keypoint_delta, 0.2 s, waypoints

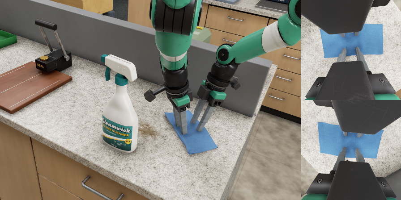R 196 558 730, -23 97 -9, -36 0 93, 29. L 143 557 710, 23 97 9, 36 0 -93, 30. Base. Camera 575, 5 55 84, 100 -8 0

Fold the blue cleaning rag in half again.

R500504500500500500500500500 L500504500500500500500500500 B500500500
